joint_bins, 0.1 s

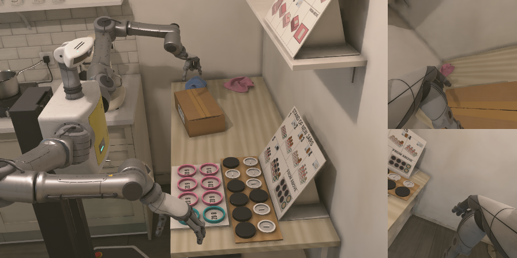R joints 83 123 -87 116 -87 48 -156, 446 -515 253, 0 0 -100, 99 -17 0, 104, tips 9 -10 133, 25 112 135, 6 113 135, -11 113 131. L joints 50 118 -56 103 -99 58 -123, 475 616 255, 0 1 -100, -72 -70 -1, 68, tips 9 7 134, 16 -107 136, 6 -47 80, -11 -43 72. Torso joints 718. Base. Camera 539 -1391 1101, -3 86 -50, 100 1 -5

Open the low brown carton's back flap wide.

128 128 128 128 128 128 128 255 128 128 128 128 128 128 128 128 128 128 128 128 124 119 129 129 109 131 138 139 128 125 128 128 131 128 128 128 128 128 128 128 128 128 128 128
